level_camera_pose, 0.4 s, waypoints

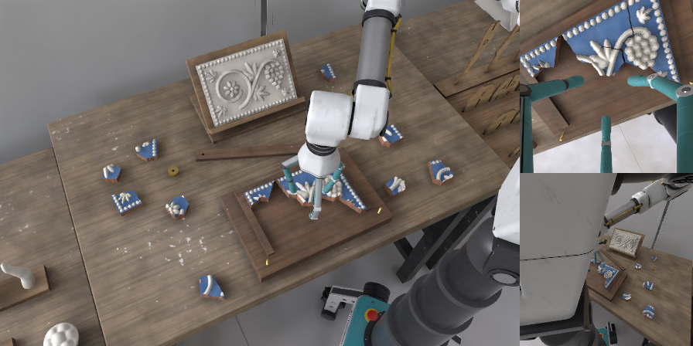R 120 895 516, 0 100 0, 87 0 -49, 73, tips 0 -43 200, 37 21 200, -37 21 199. Base. Camera 997, 0 84 55, 100 0 0
R530724379500600500587500451073t500500500i500500500m500500500 B500500500

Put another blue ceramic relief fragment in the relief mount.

R530724379500600500587500451080t500497500i504502500m497502500
